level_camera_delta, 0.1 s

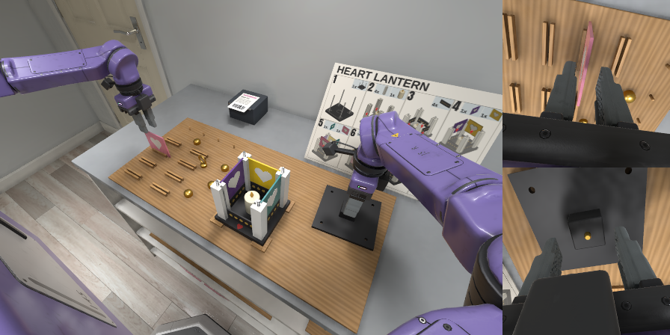R 229 507 354, 0 100 0, -45 0 -89, 60. L -355 456 632, 0 100 0, 54 0 84, 24. Base. Camera 580, -4 73 69, 100 5 0

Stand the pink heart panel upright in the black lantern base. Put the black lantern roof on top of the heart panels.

R500506500 L500525500 B500500500
